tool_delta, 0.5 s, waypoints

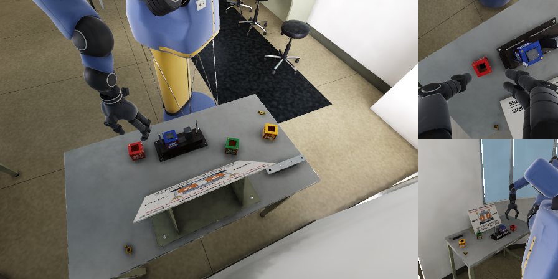R -277 617 422, 1 100 1, 99 -1 -14, 67, tips 0 -46 176, 15 44 178, -15 44 178. Base. Camera 783, 2 84 54, 100 -3 0

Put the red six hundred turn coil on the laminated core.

R493484543501499458501t500500500i500500500m500500500 B500500500
